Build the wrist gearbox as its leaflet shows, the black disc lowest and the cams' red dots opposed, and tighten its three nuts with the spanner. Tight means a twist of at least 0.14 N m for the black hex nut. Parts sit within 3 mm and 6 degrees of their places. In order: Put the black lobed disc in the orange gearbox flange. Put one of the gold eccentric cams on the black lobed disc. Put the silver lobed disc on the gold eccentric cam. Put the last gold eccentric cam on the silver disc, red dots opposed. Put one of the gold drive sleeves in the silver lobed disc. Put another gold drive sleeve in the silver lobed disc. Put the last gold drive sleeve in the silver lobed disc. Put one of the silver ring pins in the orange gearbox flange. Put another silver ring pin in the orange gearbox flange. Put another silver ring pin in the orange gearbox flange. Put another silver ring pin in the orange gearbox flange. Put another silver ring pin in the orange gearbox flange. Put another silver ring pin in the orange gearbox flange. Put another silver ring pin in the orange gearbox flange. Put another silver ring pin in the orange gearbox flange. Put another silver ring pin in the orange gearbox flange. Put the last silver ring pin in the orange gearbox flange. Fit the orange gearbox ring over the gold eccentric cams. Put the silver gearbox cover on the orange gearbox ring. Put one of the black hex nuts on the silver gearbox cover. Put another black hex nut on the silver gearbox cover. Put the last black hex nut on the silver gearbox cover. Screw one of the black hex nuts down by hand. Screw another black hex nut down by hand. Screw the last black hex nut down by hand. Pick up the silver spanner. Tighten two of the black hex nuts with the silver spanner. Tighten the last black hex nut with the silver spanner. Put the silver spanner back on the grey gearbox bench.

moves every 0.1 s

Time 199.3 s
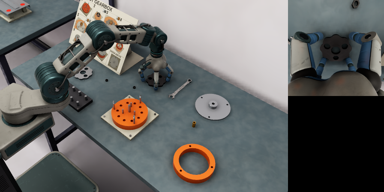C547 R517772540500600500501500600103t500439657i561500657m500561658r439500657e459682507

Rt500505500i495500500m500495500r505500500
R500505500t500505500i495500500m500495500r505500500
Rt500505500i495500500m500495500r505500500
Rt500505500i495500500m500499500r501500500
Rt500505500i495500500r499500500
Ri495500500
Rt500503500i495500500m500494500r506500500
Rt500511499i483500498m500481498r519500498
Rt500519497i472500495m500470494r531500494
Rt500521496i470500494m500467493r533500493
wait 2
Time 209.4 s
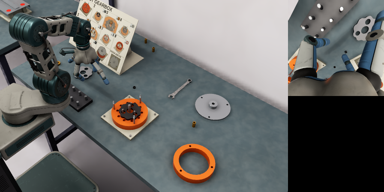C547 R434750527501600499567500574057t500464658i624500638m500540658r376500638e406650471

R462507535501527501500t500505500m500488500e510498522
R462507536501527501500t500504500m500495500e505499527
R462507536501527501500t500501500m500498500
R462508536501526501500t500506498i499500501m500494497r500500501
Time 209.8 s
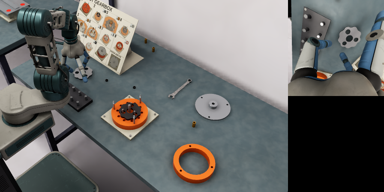C547 R418753542501600499591500542041t500471658i624500638m500531658r376500638e408649482

R462507535501526501500t500501500i499500500m500499500
R462507534501527500500t500504499i499500501m500493498r501500502
R462507535501527500500t500506497i495500504m500489496r506500505
R462507535500526501500t500499501i501500499m500501501r500500499
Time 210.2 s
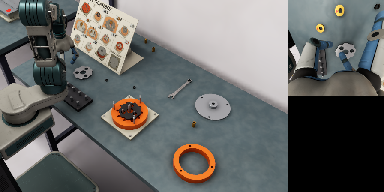C547 R402756557501600500600499504030t500476656i623500639m500524656r378500640e404650498

R465506532500525501500m500504502
R470506528501522500500t500495502
R478504521501516500500r499500499
R485503514501510500500r501500501
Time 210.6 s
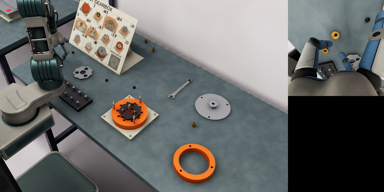C547 R389758569500600499596500472037t500472657i624500638m500528657r377500638e398651512

R493501506501505500500r501500502
Rr501500501
Rr499500499
R500500500
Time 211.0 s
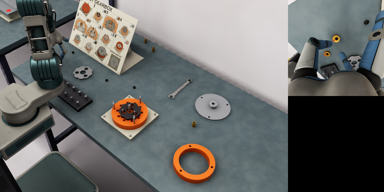C547 R387759571500600500595500468037t500472657i624500638m500528657r377500639e397651513

hold
R499502501500502500500
R499506504500507500500
R497510507500511500500
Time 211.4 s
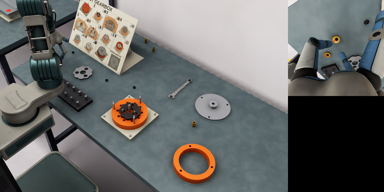C547 R387760572500600500593500464037t500472657i624500638m500528657r376500638e396651515

R496513509500513500500
R496514507500512500500
R498515504500508500500
R499514502
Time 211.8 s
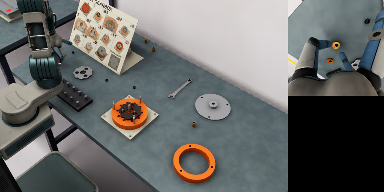C547 R385766574500600500586499449037t500472657i624500638m500528657r376500638e394653521

R500513501
R500509500t500505500m500495500
R500504499
Rt500505500m500495500
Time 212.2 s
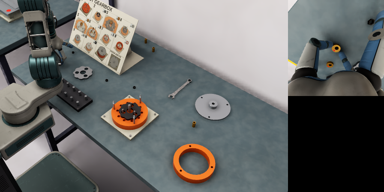C547 R385770575500600500586500449031t500475657i624500638m500525658r376500638e393654524

Rt500505500m500495500
Rt500505500m500495500
Rt500505500m500495500
Rt500505500m500495500
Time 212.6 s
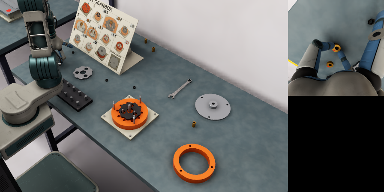C547 R385770575500600500586500449021t500481657i624500638m500520658r376500638e394654524

Rt500505500m500495500
Rt500505500m500494500
Rt500505500m500494500
Rt500505500m500494500
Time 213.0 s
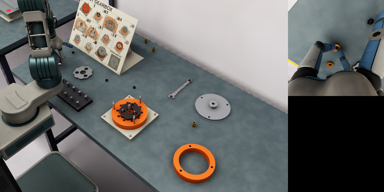C547 R385769575500600500586500449011t500486658i624500638m500515658r376500638e394654524

Rt500503498i499500501m500495497
Rt500507495i496500504m500488493r503500502
Rt500512492i493500506m500481488r506500505
Rr507500506
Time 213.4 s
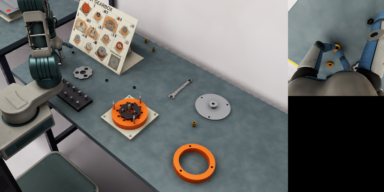C547 R385769575500600500586500449010t500486658i622500640m500515658r378500640e394654524

Ri493500505r507500505
R500497500i493500505r507500505
R500488500i493500505r507500505
R502479499i493500505r507500505
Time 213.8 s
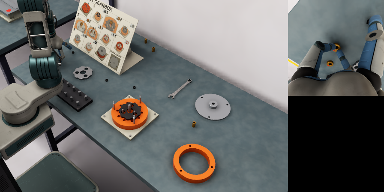C547 R385767575500600500586500449010t500486658i613500647m500515658r387500647e394653522

R504474496500499500500i493500505r507500505
R512477489500496500500i493500504r507500504
R523485479500491500500i493500504r507500504
R533491469500487500500i493500504r507500504
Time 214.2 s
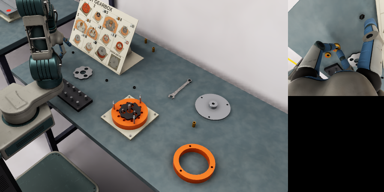C547 R390758570500600500589500455010t500486657i605500652m500515658r395500652e397651512

R540492463500485500500i493500503r507500504
R543492459499483500500e522497456
R545492458499483500500
R545491458499483500500
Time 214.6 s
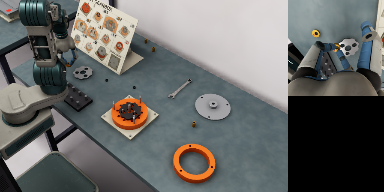C547 R406756555500600500597500475010t500486657i598500655m500515658r401500656e406649493

R544491458499483500500
R544492459500483500500
R545492458500483500500
R545492458499483500500
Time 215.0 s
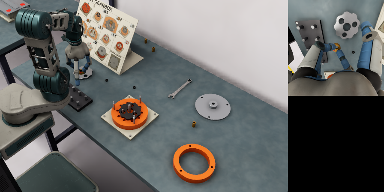C547 R427752535500600501600500503010t500486657i598500655m500515658r402500656e408649476

R544492459499483500500
R545492459499483499500
R545492459499482499500
R544492458499482500500
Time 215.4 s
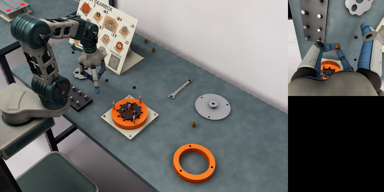C547 R444749519500600500597500525010t500486657i598500655m500515658r402500656e408649466

R545493459500483500500
R545494459500483499500
R545494459500483499500
R545495459499483499500
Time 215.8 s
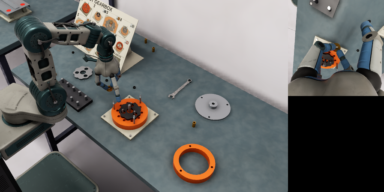C547 R465745500499600501586500552010t500486657i598500655m500515658r402500656e412649462

R545496458499483499500
R541497462500484499500
R535498468500486499500
R525503477499490499500
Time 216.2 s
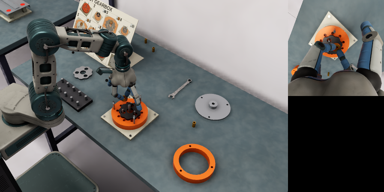C547 R482744483499600501571500570010t500486657i598500655m500515658r402500656e420651460

R515510488499494499500
R506511495e508504497
R502506499
R500501500
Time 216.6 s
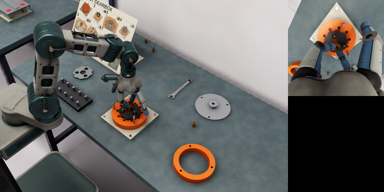C547 R486748479500600500568500574010t500486657i598500655m500515658r402500656e424652459

hold
hold
R500500500
R500502500
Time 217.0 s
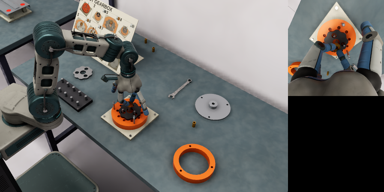C547 R486748479500600500568500574010t500486657i598500655m500515658r402500656e424652459

R500505500
R500506500
R500506500
R500505501
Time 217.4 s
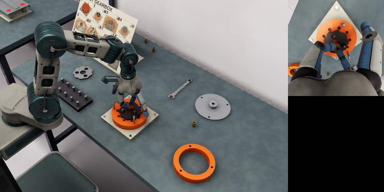C547 R486750479500600500568500574010t500486657i598500655m500515658r402500656e425652459

R500505501
R500506500
R500506500
R500505500
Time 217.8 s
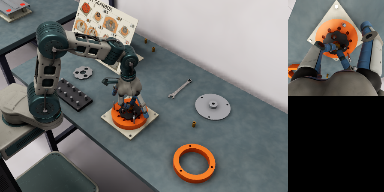C547 R486753479500600500568500574010t500486657i598500655m500515658r402500656e426653460

R500505500
R500506500
R500506500
R500506500
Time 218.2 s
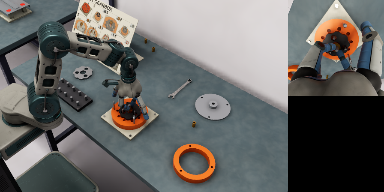C547 R486755479500600500568500574010t500486657i598500655m500515658r402500656e427653460

R500505500
R500505500
R500506500
R500506501
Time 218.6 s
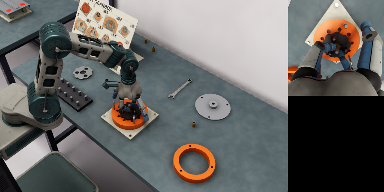C547 R486758479500600500568500574010t500486657i598500655m500515658r402500656e428654460

R500506501
R500505500
hold
R500500500
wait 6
Rt500511494m500483490
Rt500506496i507500497m500490493r493500496
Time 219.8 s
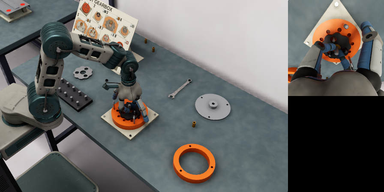C547 R486759479500600500568500574010t500486658i598500655m500515658r402500656e429654461

Rt500496499i517500491m500502498r485500491
Rt500489500i521500487m500510500r479500486
Rt500488501i519500486m500512501r482500487
Ri511500491r487500490
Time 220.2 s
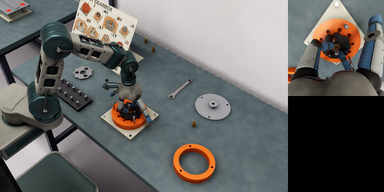C547 R486759479500600500568500574026t500477657i617500644m500522657r384500644e429654461

Rt500497500i507500494m500505500r492500494
Rm500501500
R500499500
R500492500
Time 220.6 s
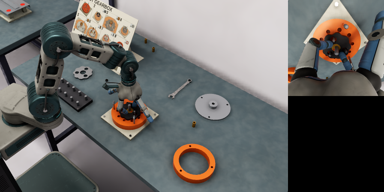C547 R486759479500600500568500574034t500474657i623500638m500526657r376500638e429654461

R500484500
R500476500
R500472500
R499475500
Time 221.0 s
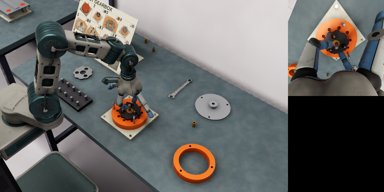C547 R486750479500600500568500574033t500474657i624500638m500526658r376500638e425652459

R500482500
R500491500
hold
R500500500
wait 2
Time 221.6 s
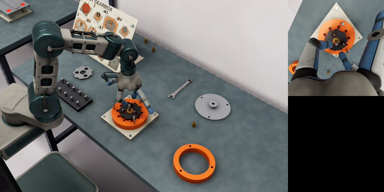C547 R486745480500600500568500574033t500474657i624500638m500526658r376500638e423652459

Rt500497501i499500501m500503501r501500501
Rt500481506i492500507m500519506r508500507
Rt500461506i481500514m500544506r519500514
Rt500447501i474500517m500557501r526500517
Rt500452495i476500514m500551495r524500514
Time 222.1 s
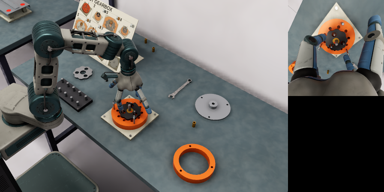C547 R486745479500600500568500574105t500438664i609500650m500562664r391500650e423652459

Rt500469494m500532493
Ri493500503
Rr503500501
Ri499500500
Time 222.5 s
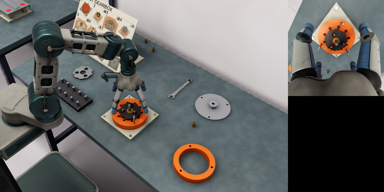C547 R486745479500600500568500574161t500407658i594500658m500593658r406500658e423652459

R496500504t500511500i488500500m500489500r512500500
R490500512i488500500
R481499523t500510499i489500499m500489499r511500499
R472499534t500510499i490500499m500490499r510500499
